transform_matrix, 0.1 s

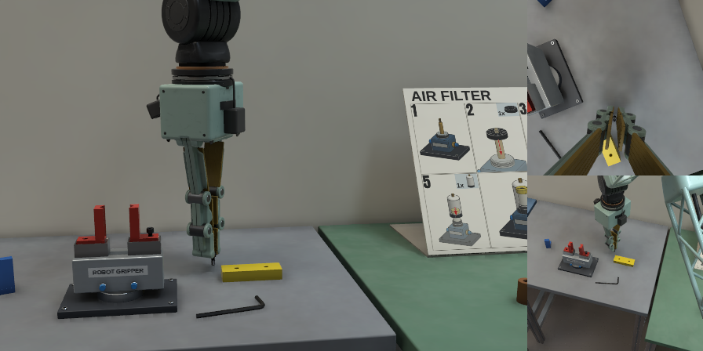R 541 -684 46, 0 0 -100, -51 -86 0, 8. Camera 597 257 336, -15 -97 -20, -99 15 0
matrix: 0.860 -0.511 -0.002 0.541 -0.511 -0.860 0.004 -0.684 -0.004 -0.002 -1.000 0.046; gripper: 0.008

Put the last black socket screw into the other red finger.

matrix: 0.879 -0.477 -0.002 0.539 -0.477 -0.879 0.003 -0.683 -0.003 -0.002 -1.000 0.089; gripper: 0.000
